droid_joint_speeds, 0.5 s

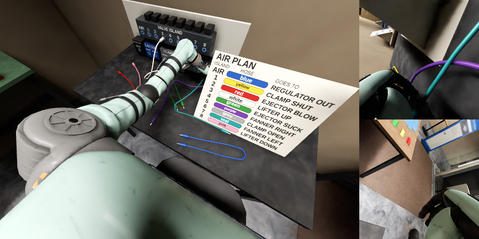R joints 135 74 -134 106 -109 137 -82, 356 -351 264, -30 17 -94, -50 -87 0, 12, tips 15 22 90, 14 57 92, 5 37 62. L joints 52 23 -4 56 88 -92 -67, 643 201 46, 42 0 -91, 1 100 1, 0, tips 15 -31 90, 16 -45 91, 6 -38 54. Torso joints 275. Base. Head 30 56. Camera 101 35 535, 40 28 -87, 50 -87 -5

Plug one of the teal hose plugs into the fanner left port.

[0.00, 0.00, 0.00, 0.01, 0.00, 0.00, 0.00, 0.85, 0.000, 0.000, 0.000, 0.000, 0.000, 0.000, 0.000, 0.000, 0.000, -0.03, 0.01, 0.00, 0.06, 0.01, -0.02, 0.03, 1.00, -0.002, 0.007, 0.005, -0.002, -0.008, 0.005, 0.000, 0.000, 0.000, 0.000, 0.000, 0.000, 0.000, 0.00, 0.00]
